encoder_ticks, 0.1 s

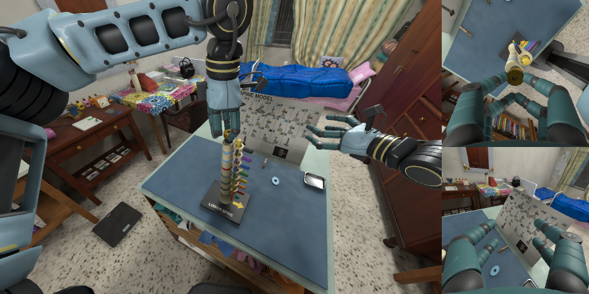R joints 59 94 -57 129 69 -18 105, 534 -254 319, 84 46 -27, 51 -84 17, 59, tips 19 -38 131, 19 38 131, -19 38 131, -19 -38 131. L joints 124 20 -93 88 -58 100 -92, 421 36 362, 1 0 -100, -95 -32 -1, 18, tips 18 17 129, 19 -18 130, -19 -5 126, -19 4 125. Torso joints 707. Base. Camera 135 8 582, 73 8 -68, 11 -99 0
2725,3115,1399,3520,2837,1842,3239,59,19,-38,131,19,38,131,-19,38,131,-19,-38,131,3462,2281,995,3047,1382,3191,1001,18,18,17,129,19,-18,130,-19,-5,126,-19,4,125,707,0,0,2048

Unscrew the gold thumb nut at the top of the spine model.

2724,3115,1398,3519,2835,1844,3239,59,19,-38,131,19,38,131,-19,38,131,-19,-38,131,3519,2271,935,3061,1439,3145,1439,4,19,-15,111,19,28,95,-19,27,99,-19,-27,100,707,0,0,2048
